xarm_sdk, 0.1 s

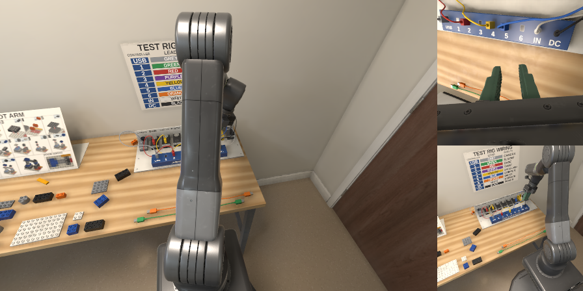R 560 -129 191, 3 39 -92, 15 -91 -38, 25. Base. Head -12 44. Camera -88 -18 755, 70 -15 -70, -21 -98 0
arm.set_servo_cartesian([559.8, -128.7, 190.5, -157.6, -4.9, 7.4])
arm.set_gripper_position(192)
base.move(0.0, 0.0, 0.0)
head.move(-12.0, 44.1)

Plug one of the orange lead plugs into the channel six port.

arm.set_servo_cartesian([521.8, -76.4, 183.0, -151.9, 2.9, -8.3])
base.move(0.1, 0.0, 0.0)
head.move(-11.9, 43.9)
